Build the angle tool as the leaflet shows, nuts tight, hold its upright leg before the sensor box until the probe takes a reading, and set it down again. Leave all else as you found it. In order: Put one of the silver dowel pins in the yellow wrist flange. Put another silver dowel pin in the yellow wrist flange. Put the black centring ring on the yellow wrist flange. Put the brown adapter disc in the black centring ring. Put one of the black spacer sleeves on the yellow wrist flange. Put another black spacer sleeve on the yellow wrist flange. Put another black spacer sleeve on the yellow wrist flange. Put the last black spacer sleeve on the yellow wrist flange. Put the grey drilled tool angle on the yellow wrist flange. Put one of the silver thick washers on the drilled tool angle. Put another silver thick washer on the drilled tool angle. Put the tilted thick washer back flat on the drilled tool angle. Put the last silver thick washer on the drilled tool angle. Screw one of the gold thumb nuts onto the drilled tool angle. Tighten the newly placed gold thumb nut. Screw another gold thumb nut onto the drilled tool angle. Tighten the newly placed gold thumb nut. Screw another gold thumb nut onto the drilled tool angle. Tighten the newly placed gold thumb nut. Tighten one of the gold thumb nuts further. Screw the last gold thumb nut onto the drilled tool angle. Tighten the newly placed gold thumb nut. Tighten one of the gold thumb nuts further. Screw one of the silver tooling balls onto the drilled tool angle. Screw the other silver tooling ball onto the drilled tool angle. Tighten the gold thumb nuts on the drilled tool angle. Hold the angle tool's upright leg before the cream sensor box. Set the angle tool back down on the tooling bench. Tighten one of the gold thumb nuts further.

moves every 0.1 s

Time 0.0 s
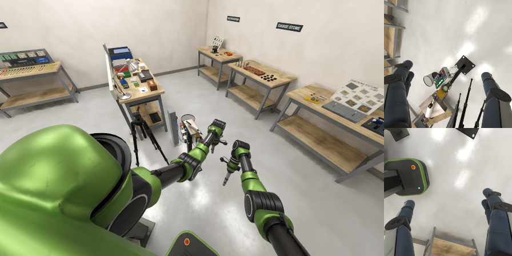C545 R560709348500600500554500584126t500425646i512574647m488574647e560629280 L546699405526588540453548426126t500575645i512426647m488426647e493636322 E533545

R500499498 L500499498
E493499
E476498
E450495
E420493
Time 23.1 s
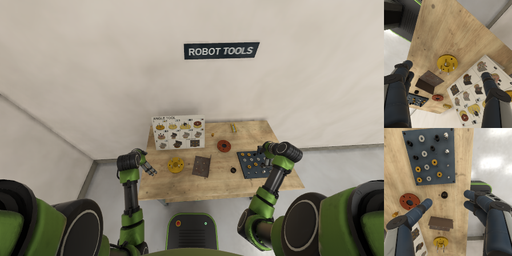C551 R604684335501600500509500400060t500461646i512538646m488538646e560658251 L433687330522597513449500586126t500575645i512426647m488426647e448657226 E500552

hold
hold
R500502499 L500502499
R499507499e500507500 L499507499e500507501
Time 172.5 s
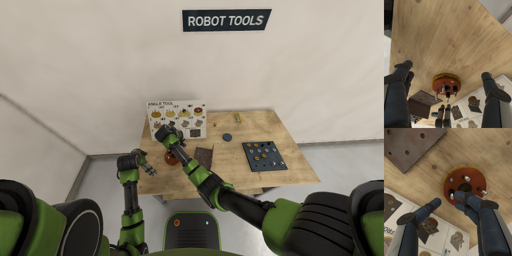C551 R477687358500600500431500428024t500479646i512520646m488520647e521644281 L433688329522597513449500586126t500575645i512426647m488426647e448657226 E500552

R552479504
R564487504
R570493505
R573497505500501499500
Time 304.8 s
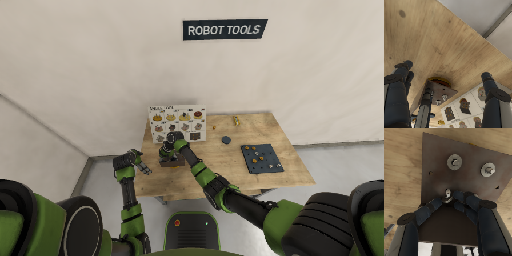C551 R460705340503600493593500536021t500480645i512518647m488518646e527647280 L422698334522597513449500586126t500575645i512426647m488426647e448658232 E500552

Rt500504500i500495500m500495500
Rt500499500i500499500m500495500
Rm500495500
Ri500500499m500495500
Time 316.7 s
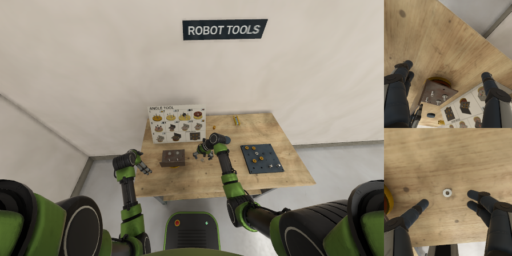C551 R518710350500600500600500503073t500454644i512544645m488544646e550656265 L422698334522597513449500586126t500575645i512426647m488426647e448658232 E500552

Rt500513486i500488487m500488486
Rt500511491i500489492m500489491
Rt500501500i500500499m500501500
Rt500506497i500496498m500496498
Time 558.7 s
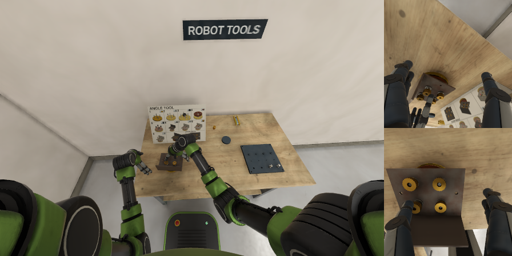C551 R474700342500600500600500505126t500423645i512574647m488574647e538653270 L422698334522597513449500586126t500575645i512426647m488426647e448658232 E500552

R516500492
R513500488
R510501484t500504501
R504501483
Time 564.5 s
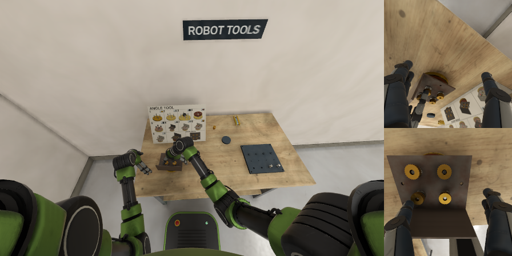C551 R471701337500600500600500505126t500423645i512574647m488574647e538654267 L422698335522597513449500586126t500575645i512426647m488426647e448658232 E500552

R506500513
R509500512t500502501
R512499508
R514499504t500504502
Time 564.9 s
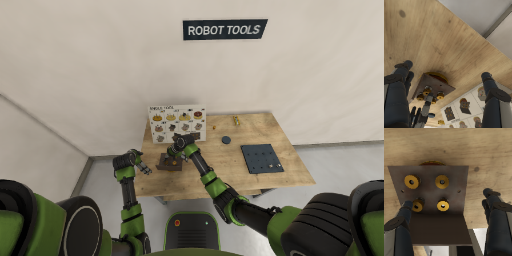C551 R473701341500600500600500505126t500422644i512574647m488574647e537653270 L422698334522597514449500586126t500575645i512426647m488426647e448658232 E500552

R515500498
R514500493t500504502
R511501489
R508501486
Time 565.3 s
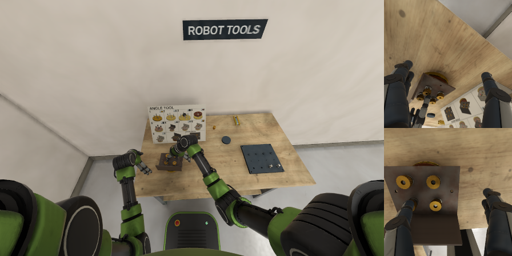C551 R477700340500600500600500505126t500424645i512574647m488574647e539654268 L422698334522597513449500586126t500575645i512426647m488426647e448658232 E500552

R503501484t500504502
R499501484
R495501485t500503501
R491501487
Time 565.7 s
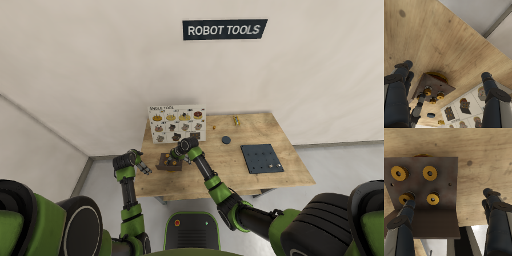C551 R477700336499600500600501505126t500426646i512574647m488574647e541655264 L422698334522597513449500586126t500575645i512426647m488426647e448658232 E500552

R487501491
R485500496
R485501503t500498499
R486501508
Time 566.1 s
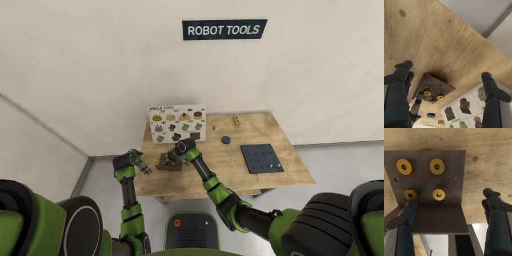C551 R473700335500600500600500505126t500429647i512574647m488574647e539655265 L422698335522597514449500586126t500575645i512426647m488426647e448658232 E500552

R489501513t500496499
R494502515t500497499
R500501515
R506501513
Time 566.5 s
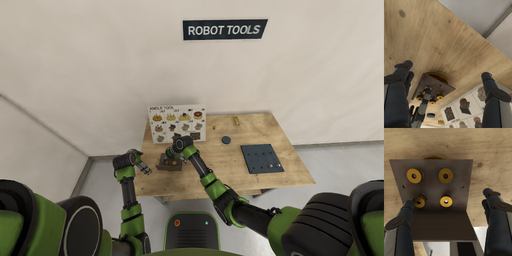C551 R471701338500600500600500505126t500423645i512574647m488574647e537654269 L422698335522597513449500586126t500575645i512426647m488426647e448658232 E500552

R511500510
R514499507t500503501
R516499502
R516500497t500504502
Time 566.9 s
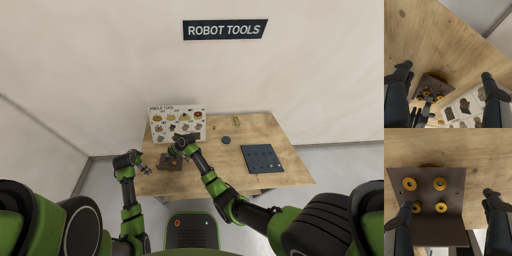C551 R474701342500600500600500505126t500423644i512574647m488574647e538653270 L422698334522597514449500586126t500575645i512426647m488426647e448658232 E500552

R514500492
R511500488t500504502
R507500485
R503500484t500504501
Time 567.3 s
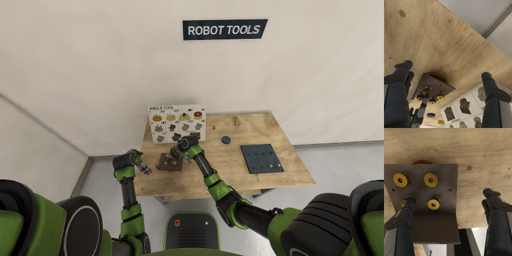C551 R477700339500600500600500505126t500424645i512574647m488574647e540655267 L422698334522597513449500586126t500575645i512426647m488426647e448658232 E500552

R498500484t500504501
R493501486
R488501490
R485501494t500499500
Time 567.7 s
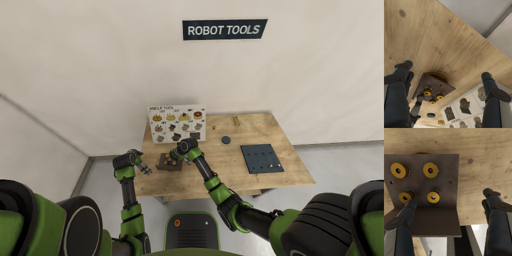C551 R477700336500600500600500505126t500429647i512574647m488574647e541655264 L422698334522597514449500586126t500575645i512426647m488426647e448658232 E500552

R484501499t500497499
R484500504t500496499
R487500509t500496499
R491501512t500496499
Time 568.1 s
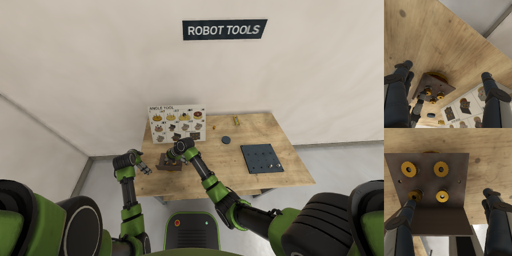C551 R472700336500600500600500505126t500426646i512574647m488574647e538655267 L422698335522597514449500586126t500575645i512426647m488426647e448658232 E500552

R498501514t500498499
R504501514
R510500513
R513499510
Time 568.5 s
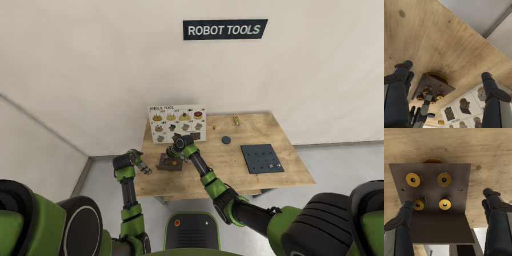C551 R472701340500600500600500505126t500422644i512574647m488574647e537653269 L422698334522597513449500586126t500575645i512426647m488426647e448658232 E500552

R514499505t500503501
R514500500
R513500495t500503502
R512500491
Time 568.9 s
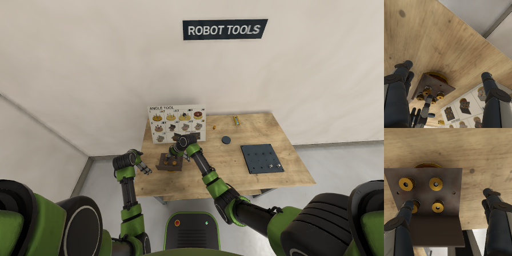C551 R476700342500600500600500505126t500423645i512574647m488574647e539654269 L422698334522597513449500586126t500575645i512426647m488426647e448658232 E500552

R508500489t500503502
R504500488
Rt500504501
hold
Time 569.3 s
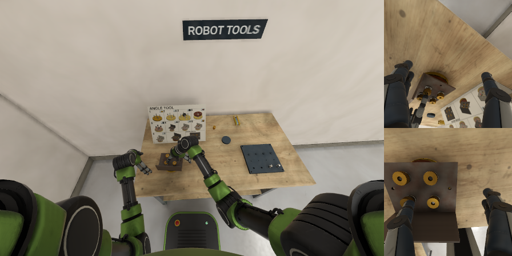C551 R477700339500600500600500505126t500425646i512574647m488574647e540655266 L422698334522597514449500586126t500575645i512426647m488426647e448658232 E500552

hold
hold
R501501496
R502501494
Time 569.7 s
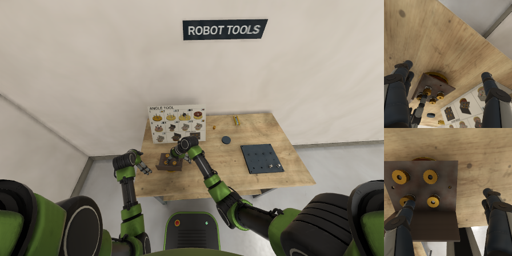C551 R477700338500600500600500505126t500426646i512574647m488574647e540655266 L422698334522597513449500586126t500575645i512426647m488426647e448658232 E500552

R500501490
R497501488t500501500
R492501489
R487501491t500499500
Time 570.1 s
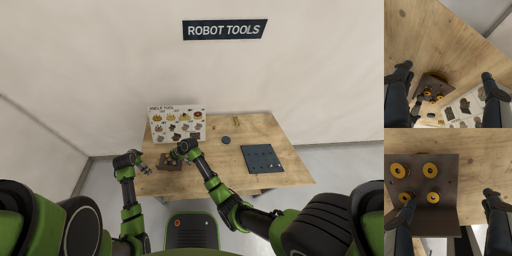C551 R476700335500600500600500505126t500428646i512574647m488574647e541655264 L422698334522597514449500586126t500575645i512426647m488426647e448658232 E500552

R485501496
R484501501t500497499
R486501507t500496499
R488500512
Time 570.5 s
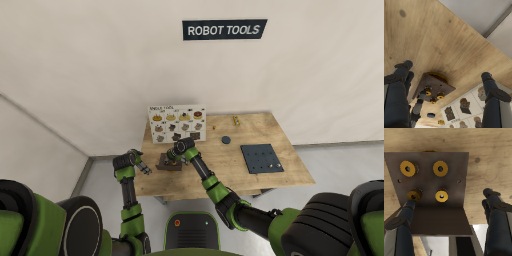C551 R472701336500600500600500505126t500425646i512574647m488574647e539655266 L422698335522597514449500586126t500575645i512426647m488426647e448658232 E500552

R494500514t500498499
R499499515
R505498514
R509498511
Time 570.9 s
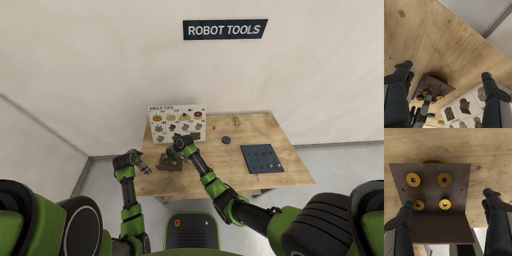C551 R472700340500600500600500505126t500423644i512574647m488574647e537653269 L422698334522597513449500586126t500575645i512426647m488426647e448658232 E500552

R513499507t500502501
R515500502t500502501
R516500498t500502501
R515500493t500502501
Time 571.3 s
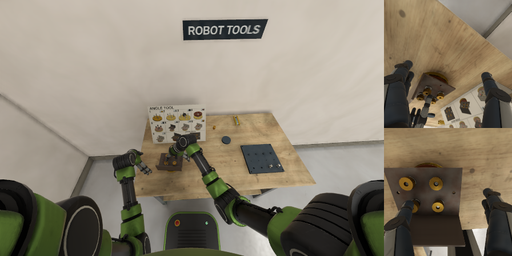C551 R476700341500600500600500505126t500424645i512574647m488574647e538654269 L422698334522597513449500586126t500575645i512426647m488426647e448658232 E500552

R512500489
R508500485t500502501
R502500483t500502501
R497500483t500502501
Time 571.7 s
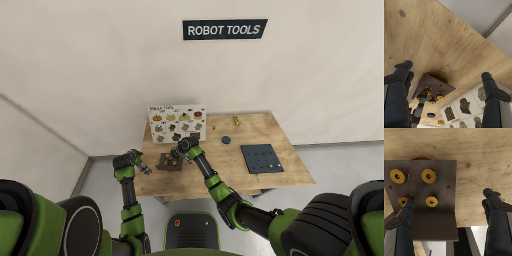C551 R478700337500600500600500505126t500425646i512574647m488574647e541655266 L422698334522597513449500586126t500575645i512426647m488426647e448658232 E500552

R492500486
R489500489
R486500494
R486500498
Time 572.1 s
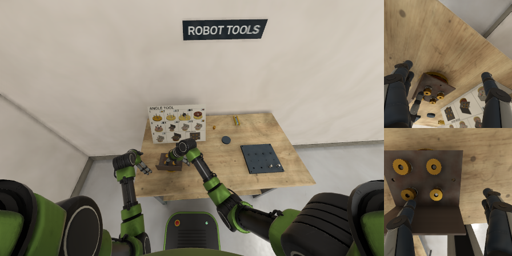C551 R474700334500600500600500505126t500427647i512574647m488574647e540655264 L422698335522597514449500586126t500575645i512426647m488426647e448658232 E500552

R487500504t500498499
R489500508
R492501513t500498499
R496501515
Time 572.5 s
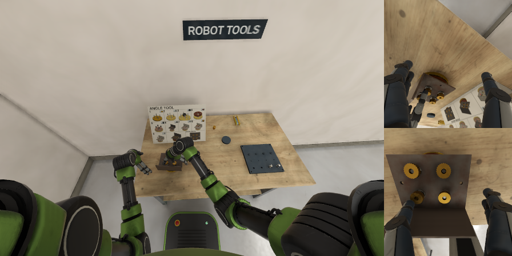C551 R471701337500600500600500505126t500424645i512574647m488574647e538654267 L422698335522597514449500586126t500575645i512426647m488426647e448658232 E500552

R501500515
R507500514
R511500510
R514500507
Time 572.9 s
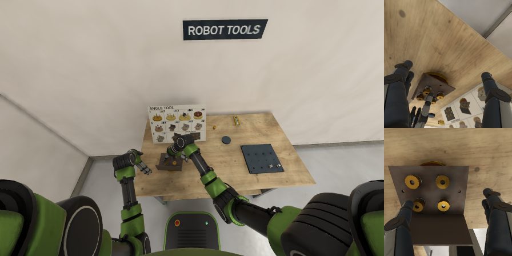C551 R473701341500600500600500505126t500423645i512574647m488574647e537653270 L422698334522597513449500586126t500575645i512426647m488426647e448658232 E500552

R516499502t500502501
R516499497t500503501
R514500491
R511501487
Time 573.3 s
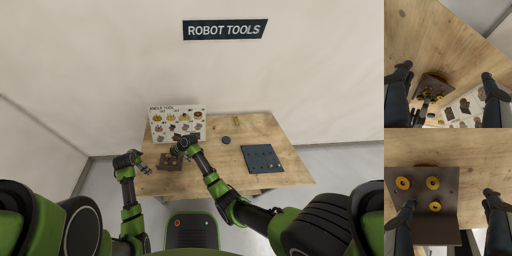C551 R476700341500600500600500505126t500425645i512574647m488574647e539654268 L422698334522597513449500586126t500575645i512426647m488426647e448658232 E500552

R506500484t500502501
R501500483
R495500484
R491501487
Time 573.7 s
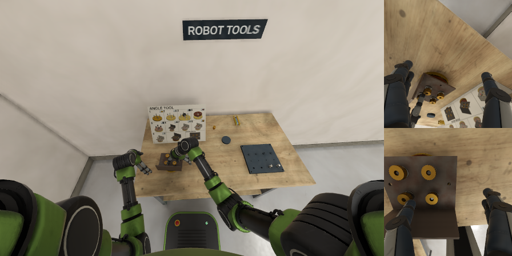C551 R477700336500600500600500505126t500428646i512574647m488574647e541655265 L422698334522597514449500586126t500575645i512426647m488426647e448658232 E500552

R487501491
R485501495t500498500
R485501500t500497499
R485501505t500496499
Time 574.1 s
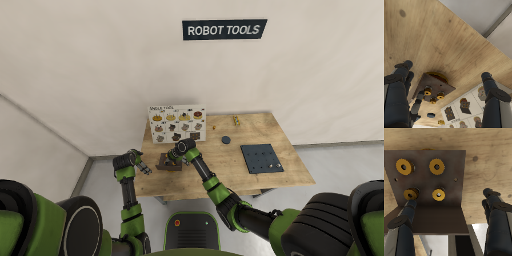C551 R473700335500600500600500505126t500427647i512574647m488574647e540655265 L422698335522597514449500586126t500575645i512426647m488426647e448658232 E500552

R488501510t500496498
R492501513
R498500515
R503499514
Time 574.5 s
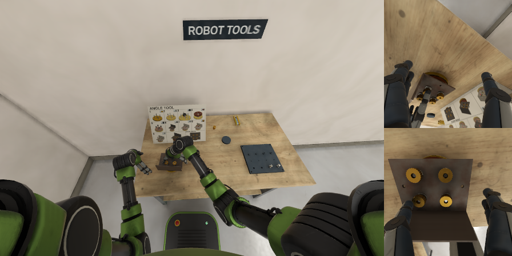C551 R471701339500600500600500505126t500422644i512574647m488574647e537654268 L422698335522597513449500586126t500575645i512426647m488426647e448658232 E500552

R508499512
R511499509t500502501
R514500505t500503501
R516500500t500504502
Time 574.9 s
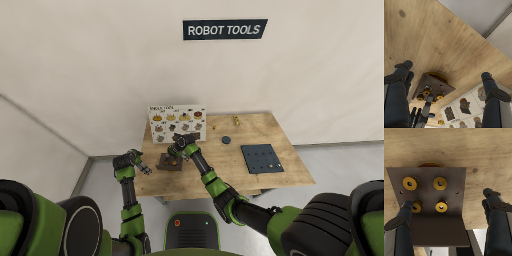C551 R474701342500600500600500505126t500423644i512574647m488574647e537653270 L422698334522597514449500586126t500575645i512426647m488426647e448658232 E500552

R516500495
R514500491t500504502
R509501489
R504501489t500504501
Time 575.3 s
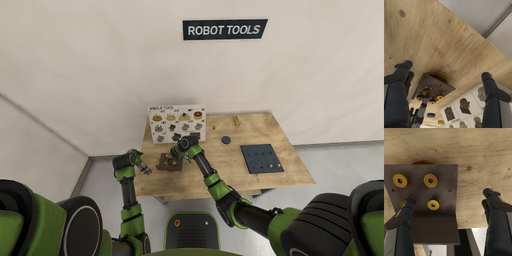C551 R477701340500600500600500505126t500424645i512574647m488574647e540655267 L422698334522597513449500586126t500575645i512426647m488426647e448658232 E500552

hold
hold
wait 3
R500502497t500501501
R501501496t500500501
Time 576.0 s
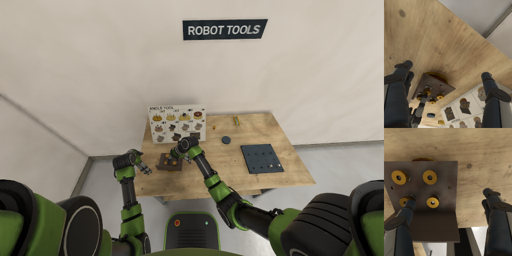C551 R477701338499600500600501505126t500426646i512574647m488574647e540655266 L422698334522597514449500586126t500575645i512426647m488426647e448658232 E500552

R501501493
R500501489
R498502487t500500499
R493502487
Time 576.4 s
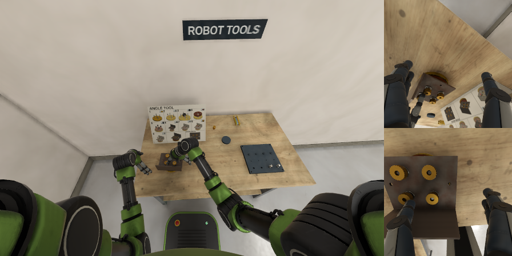C551 R477701336499600500600501505126t500426646i512574647m488574647e541655264 L422698334522597513449500586126t500575645i512426647m488426647e448658232 E500552

R489502489
R486502493
R485502498t500498500
R486501504
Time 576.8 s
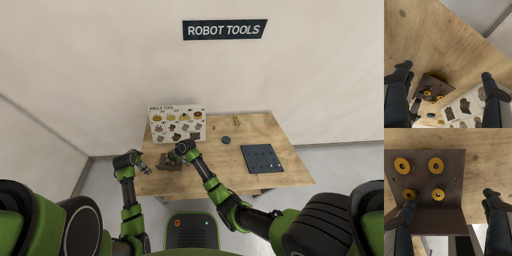C551 R473701334500600500600500505126t500426646i512574647m488574647e540655264 L422698335522597514449500586126t500575645i512426647m488426647e448658232 E500552

R487500509t500498500
R492500514
R496500516
R502500516
